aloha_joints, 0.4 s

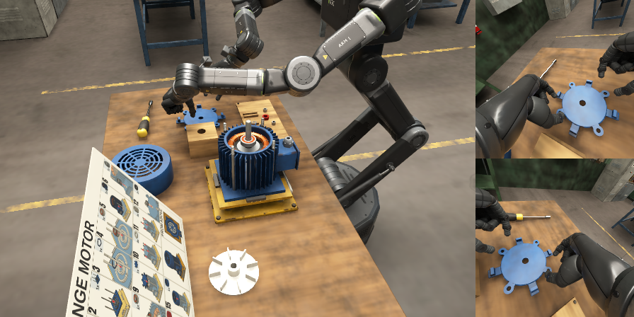R joints 67 12 -91 93 25 -96 136, 506 1 76, 25 23 -94, 68 -73 0, 24, tips 15 20 124, 15 74 125, 6 43 74, -10 40 66, -21 39 59. L joints 59 14 -39 45 75 -70 -31, 607 95 78, -25 -23 -94, -68 73 0, 22, tips 15 -21 124, 16 -72 125, 6 -44 74, -10 -40 67, -21 -39 60. Torso joints 306. Base. Camera 634 1110 702, -15 -76 -64, -98 20 -1
[1.023, 0.250, -0.676, 0.792, 1.305, -1.220, -0.543, 0.23, 0.015, -0.021, 0.124, 0.016, -0.072, 0.125, 0.006, -0.044, 0.074, -0.010, -0.040, 0.067, -0.021, -0.039, 0.060, 1.171, 0.213, -1.594, 1.620, 0.441, -1.672, 2.369, 0.25, 0.015, 0.020, 0.124, 0.015, 0.074, 0.125, 0.006, 0.043, 0.074, -0.010, 0.040, 0.066, -0.021, 0.039, 0.059, 0.306, 0.000, 0.000, 0.000]

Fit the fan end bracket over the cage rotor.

[1.019, 0.245, -0.675, 0.781, 1.303, -1.210, -0.554, 0.25, 0.015, -0.020, 0.124, 0.015, -0.073, 0.125, 0.006, -0.044, 0.075, -0.010, -0.040, 0.067, -0.021, -0.039, 0.060, 1.162, 0.210, -1.598, 1.610, 0.432, -1.663, 2.371, 0.24, 0.015, 0.020, 0.124, 0.015, 0.073, 0.125, 0.006, 0.044, 0.074, -0.010, 0.040, 0.066, -0.020, 0.039, 0.059, 0.306, 0.000, 0.000, 0.000]
